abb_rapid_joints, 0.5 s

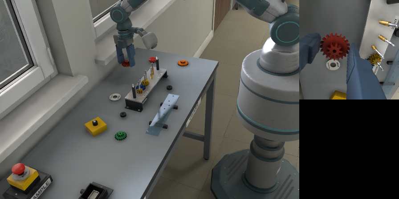R joints -27 51 76 2 58 -72, 600 305 127, -9 -1 -100, -98 -15 9, 52. Torso joints 170. Base. Camera -342 1108 858, 57 -55 -61, -73 -68 -8
MoveAbsJ [-27.5,51.0,75.9,2.1,57.8,-72.2], vmax, fine, tool0;
g_MoveTo 52.4;
Set_torso [169.9];
Set_base [0.0,0.0,0.0];

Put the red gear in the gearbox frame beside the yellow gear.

MoveAbsJ [-30.8,38.0,98.1,2.6,49.0,-72.4], vmax, fine, tool0;
g_MoveTo 44.7;
